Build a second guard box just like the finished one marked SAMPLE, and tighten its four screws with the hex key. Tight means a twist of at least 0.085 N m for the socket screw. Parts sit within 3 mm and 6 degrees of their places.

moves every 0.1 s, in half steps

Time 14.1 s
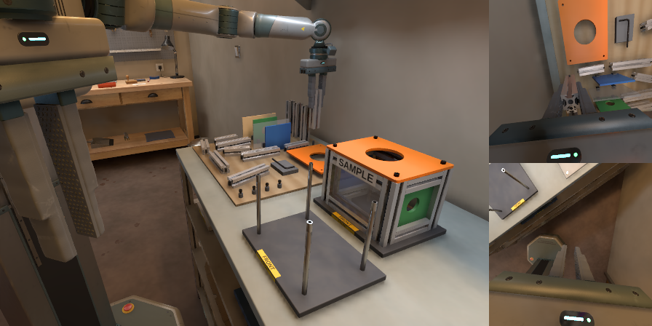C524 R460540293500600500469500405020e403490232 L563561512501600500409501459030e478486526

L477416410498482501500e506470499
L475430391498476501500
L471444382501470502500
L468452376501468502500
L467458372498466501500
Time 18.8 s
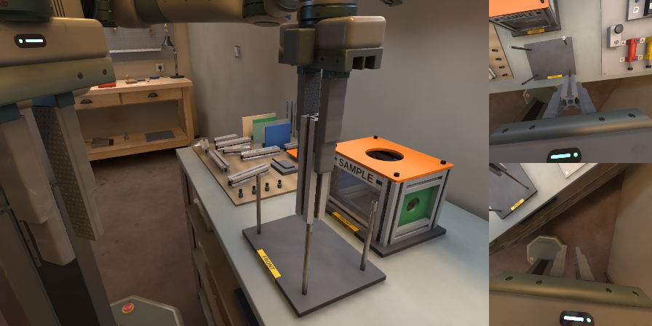C524 R460540292500600500469500405020e403490232 L520541332500600500540500408030e509481416

L499506507
L500508504
L498510505
L497510503
L497510503
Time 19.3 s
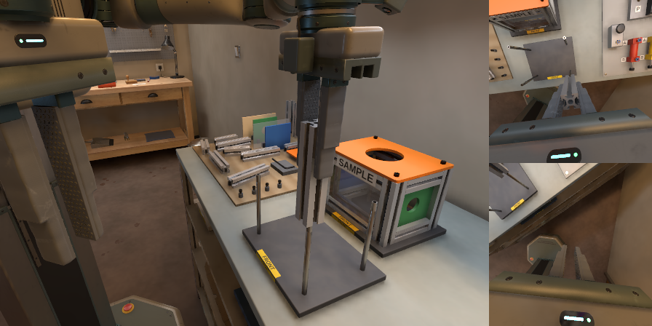C524 R460540292500600500469500405020e403490232 L520543332500600500540500408030e509482417

L499508503
L499508503
L499508503
L499508503
hold
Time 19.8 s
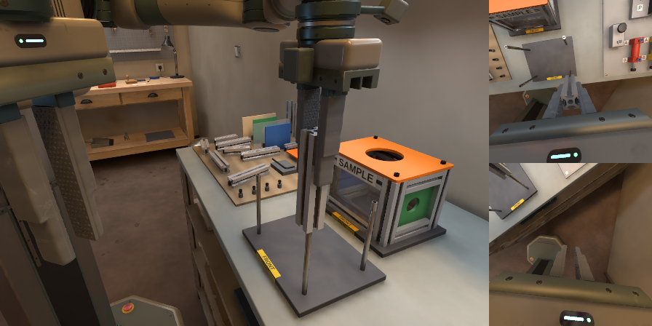C524 R460540292500600500469500405020e403490232 L520546332500600500540500408030e509484417

hold
hold
L499520503
L500546504
L502576504
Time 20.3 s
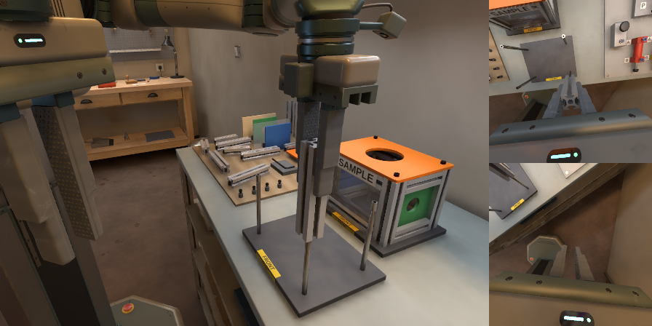C524 R460540292500600500469500405020e403490232 L521550332500600500540500408030e509486417

L501594502
L498602501
L496602502
L496596502
L496586502
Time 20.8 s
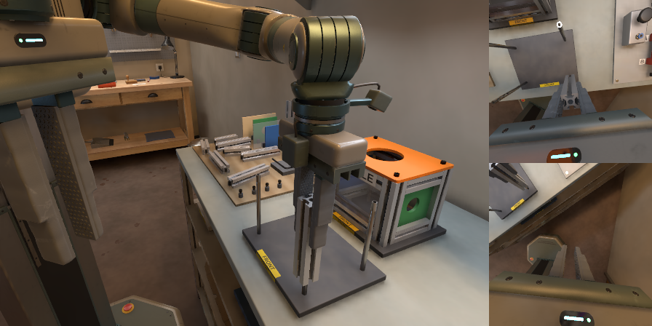C524 R460540293500600500469500405020e403490232 L521574332500600500540500408030e507498416

L497564503
L497544503
hold
L496506502
hold
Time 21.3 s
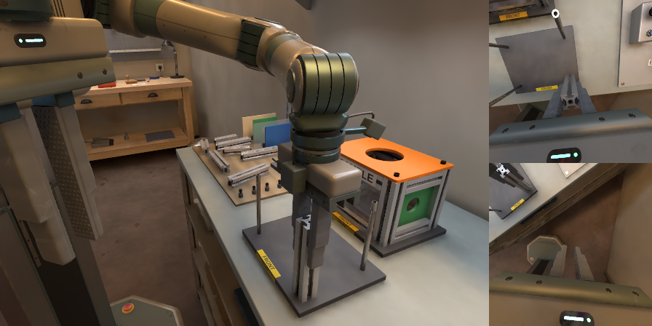C524 R460540293500600500469500405020e403490232 L520581332500600500540500408030e505503416

hold
hold
L497500503498500501516
L496494502
L499470503
L499438503
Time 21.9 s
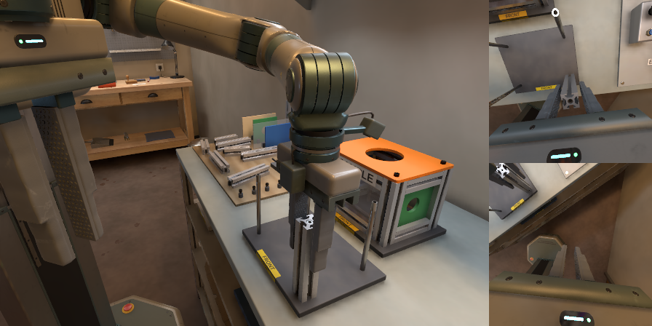C524 R460540292500600500469500405020e403490232 L520580332500600500540500408046e506503416

L500404504
L500382504
L500370511
L503374525500502500500
L508402562503506501500
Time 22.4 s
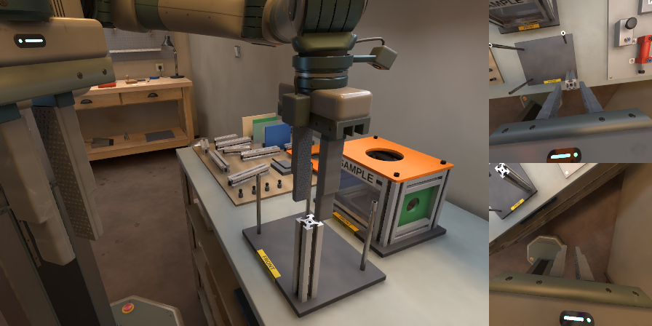C524 R460540292500600500469500405020e403490232 L521559333500600499540499408046e509490419

L517434600501512502500
L525464627501518502500
L527476637500524500500
L524486636500530500500
L522490635501534502500
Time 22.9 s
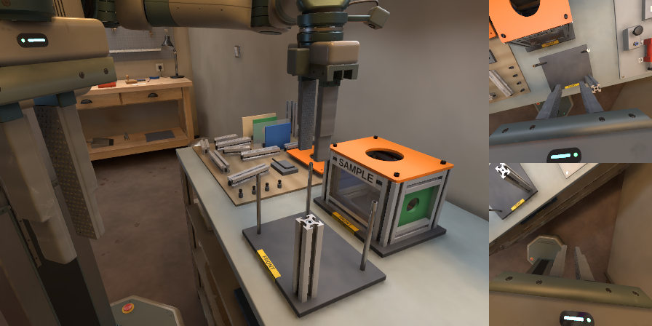C524 R460540293500600500469500405020e403490232 L526546359501600499526499403046e513485444

L520494636501534502500
L521496640503534501500
L524500641503534501500
L528502639501534502500
L528506639500534500500
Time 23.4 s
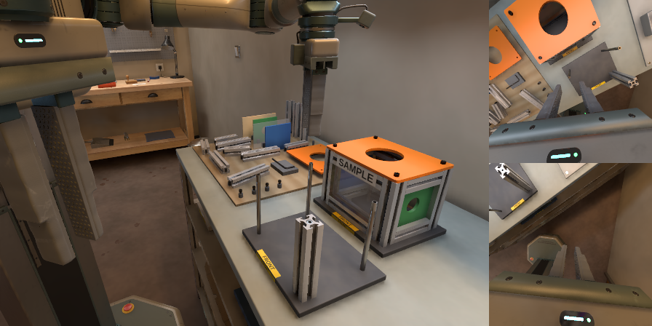C524 R460540293500600500469500405020e403490232 L531546389500600500499500400046e511485472

L528506639500534500500
L525504638502534499500
L524502636502534499500e459488600
L522502635500534500500
L522502635500534500500
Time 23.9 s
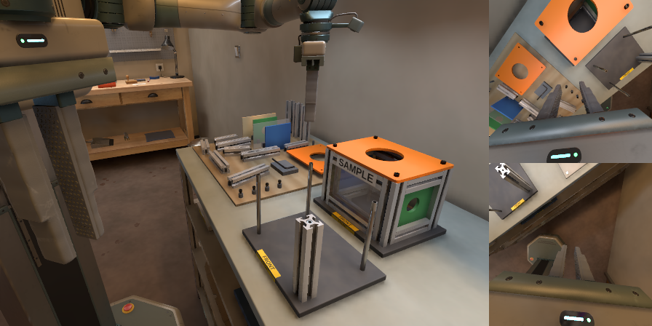C524 R460540293500600500469500405020e403490232 L537547416500600500475500403046e501483497

L522502635500532500500
L522506635502532499500
L522508635502534499500
L523510634502534499500
L523510634500534500500
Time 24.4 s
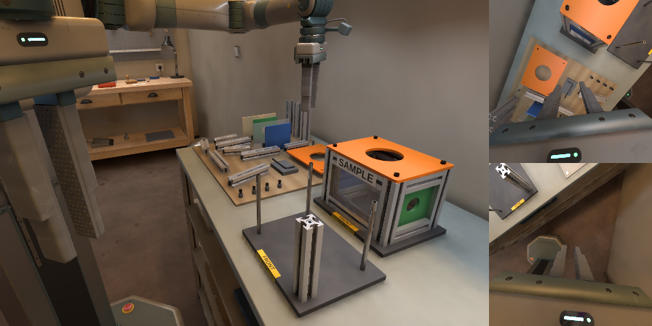C524 R460540293500600500469500405020e403490232 L543549449500600500449500414046e489483516

L526510635500534500500e453494552
L526510635500534500500e455492547
L527510633502534499500e459490540
L525514633502534499500
L524514632502534499500
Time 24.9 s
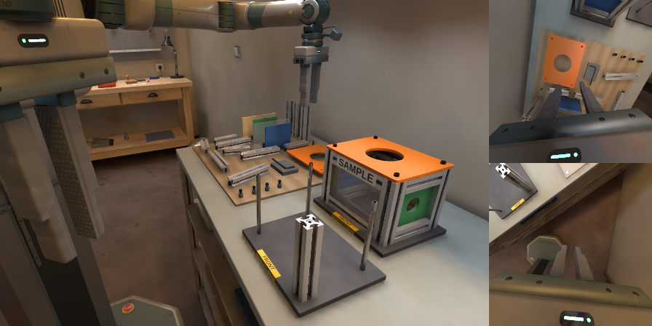C524 R460540293500600500469500405020e403490232 L549552479499600499429499430046e478482527

L523514632502534499500
L522516631502534499500
L521516629501534497500
L521516629501532497500
L521514629501526497500
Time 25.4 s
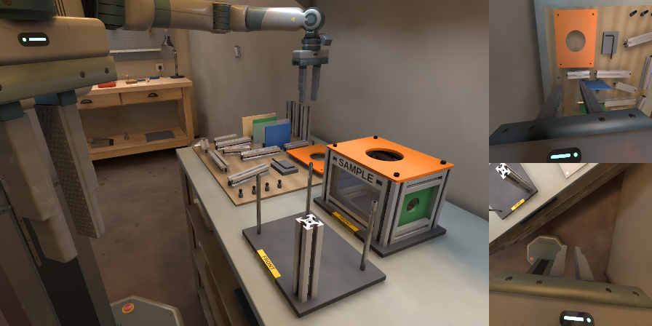C524 R460540293500600500469500405020e403490232 L554556508500600499413499451046e472482532

L520516627502520499500
L517518606502514499500
L514520579
L507514545
hold
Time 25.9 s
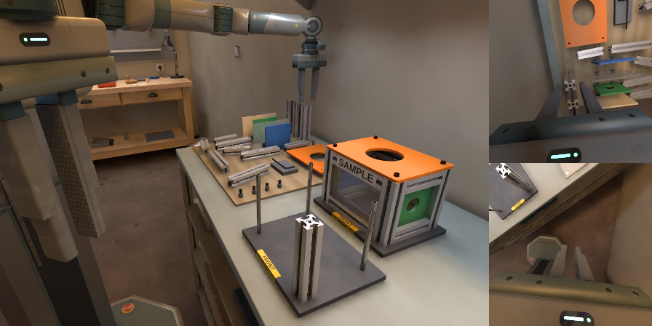C524 R460540293500600500469500405020e403490232 L558561530500600499408499460046e473484531

hold
hold
L497496499
hold
L498496496
hold
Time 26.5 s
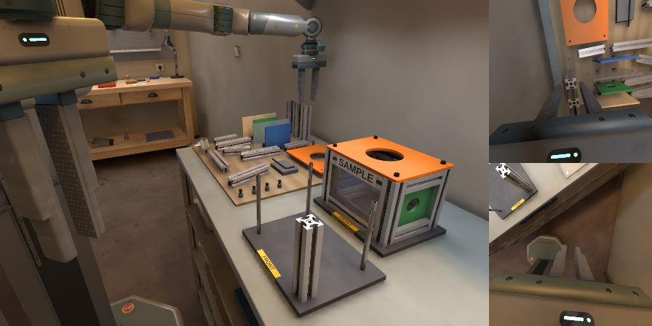C524 R460540293500600500469500405020e403490232 L558561531500600500408500460046e473484531

hold
hold
hold
L497516497
L497540497
L497568497
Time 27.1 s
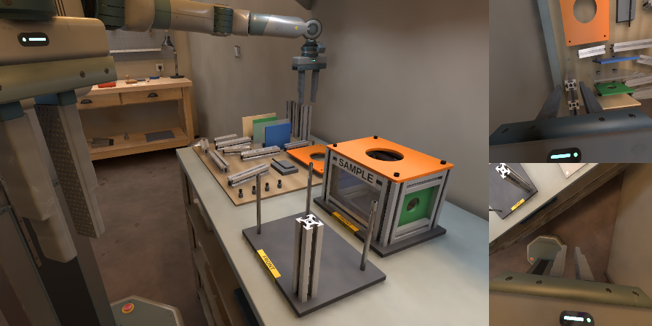C524 R460540293500600500469500405020e403490232 L558564530500600500408500460046e473485530

L497582499
L497580499e520524482
L497570499
L497548499
L496530500
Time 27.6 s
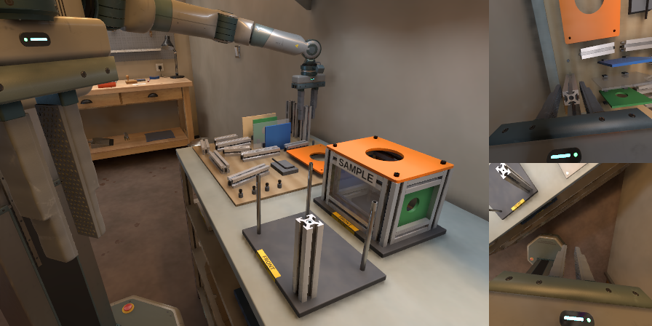C524 R460540293500600500469500405020e403490232 L558580530500600500408499460046e476490528

L497512499
hold
hold
L497498497500500500472
hold
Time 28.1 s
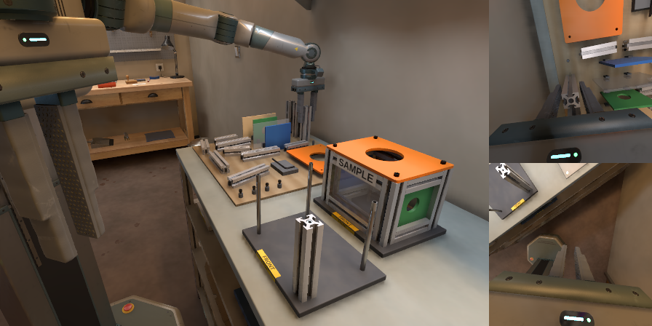C524 R460540293500600500469500405020e403490232 L558582531500600500408500460041e476491527

hold
L497496499
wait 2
L497472499
L497442499
L497406497
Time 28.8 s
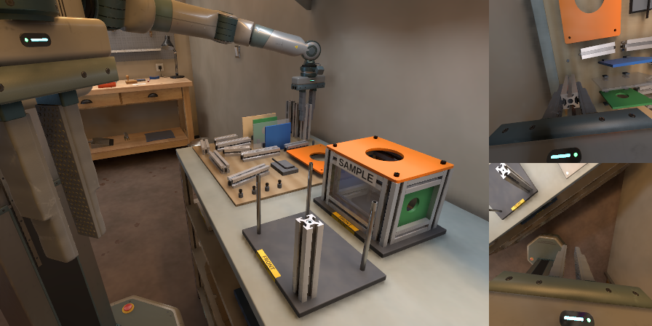C524 R460540293500600500469500405020e403490232 L558580530500600500408500460030e475489528

L496382491500502500500
L495380465500506500500
L494392437500510500500
L492414409500518500500
L493430391500524500500
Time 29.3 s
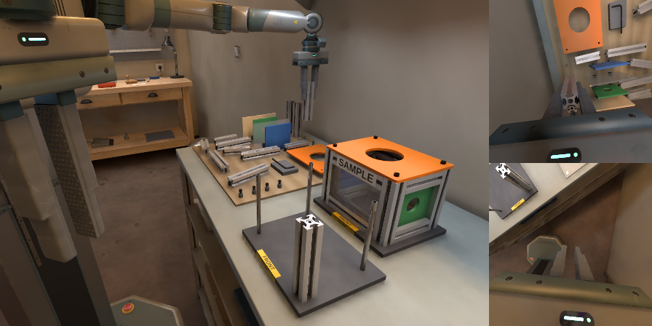C524 R460540293500600500469500405020e403490232 L558556521500600500406500465030e473482531

L492442381499530503500
L492448374499532503500
L490456371498534501500
L489462369500534500500
L489468369500536500500e544492461
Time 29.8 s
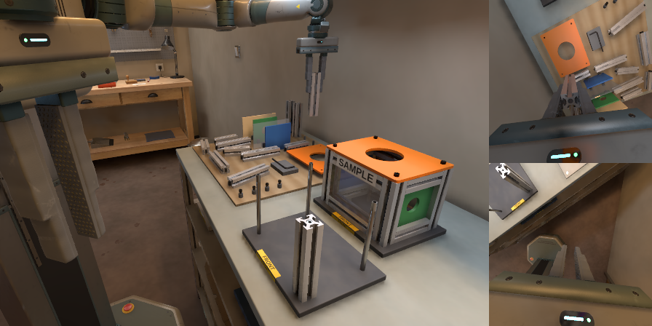C524 R460540293500600500469500405020e403490232 L557546497500600500401500486030e478480527

L489470369500536500500e545490458
L489472369498534501500
L489474369498534501500
L492476370498534501500
L494478371500534500500
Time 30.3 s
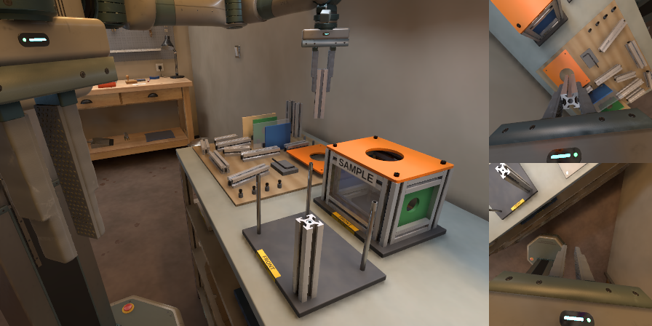C524 R460540293500600500469500405020e403490232 L555540465500600500401500516030e488479517

L494480369500534500500
L493482367500534500500
L490484366498534501500
L489486369497534499500e552494415
L488486372499534498500e547490415
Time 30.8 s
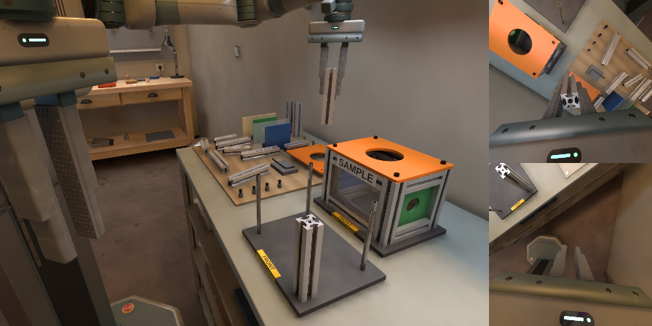C524 R460540293500600500469500405020e403490232 L554537436500600500409499541030e499478501

L490488371499534498500
L492490370500536500500
L494490369500534500500
L495490368500534500500
L493490367499534498500
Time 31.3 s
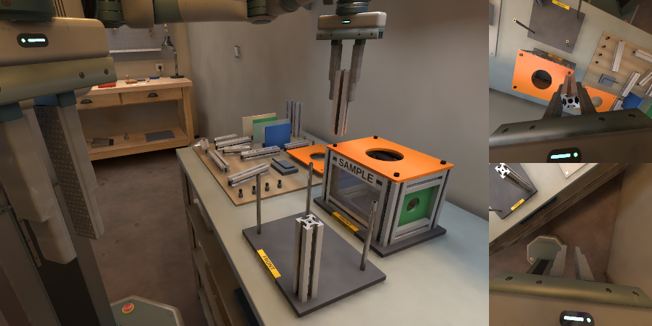C524 R460540293500600500469500405020e403490232 L553535410500600501421499562030e509477479

L491492368497534499500
L492494370497534499500
L490496371499534498500
L490498371499534498500
L488502372499534498500
